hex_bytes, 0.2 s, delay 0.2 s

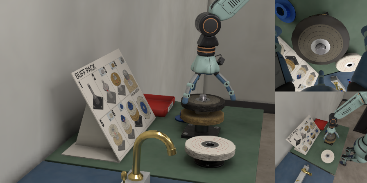R 229 446 1503, -1 100 0, 25 1 -97, 142, tips 0 -98 136, 86 50 136, -85 49 136. Base. Camera 580, 0 27 96, 100 -1 0

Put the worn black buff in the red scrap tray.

80080080C80080080000080080880180F8037F77EB80F7F2800800800
